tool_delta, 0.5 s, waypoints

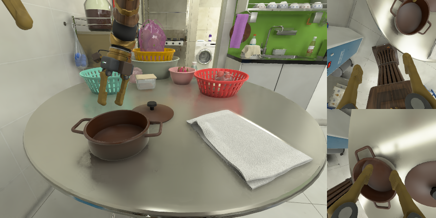R -159 182 441, -24 94 -25, 58 34 74, 44. L -213 -16 176, 0 100 0, 76 0 65, 100. Camera 1020, 0 43 90, 100 -1 0

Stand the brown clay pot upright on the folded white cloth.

R439561485500497501497 L500500500500500500500
